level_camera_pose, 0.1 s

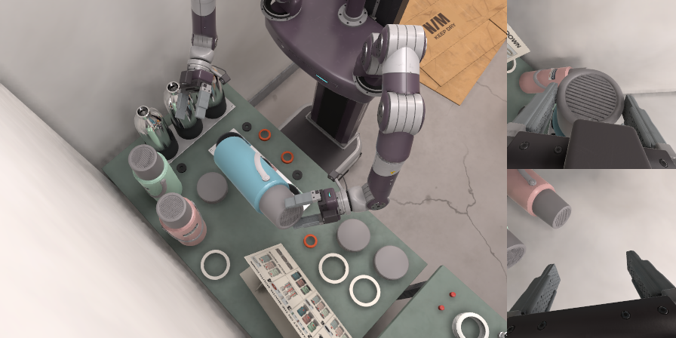R -223 1060 561, -19 27 -94, 68 -65 -33, 94. L 66 1121 283, -97 19 -17, -24 -91 33, 93. Base. Camera 1574, -4 94 35, 100 4 0
R444765390481527406568435467094 L516780321403519483476409533093 B500500500

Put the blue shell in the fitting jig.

R446763389491522403564427477094 L518779320403516484480406529083
